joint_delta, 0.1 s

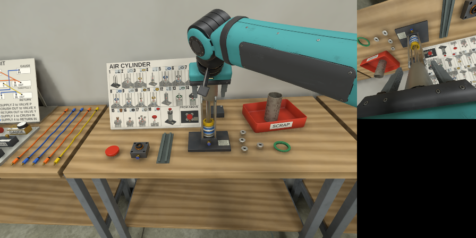R joints -25 -17 105 -19 70 43, 540 147 241, 47 -12 -87, 25 97 0, 74. Base. Camera -18 317 539, 83 -10 -56, -17 -98 -9

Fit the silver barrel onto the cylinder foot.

R473485500456498539505 B500500500
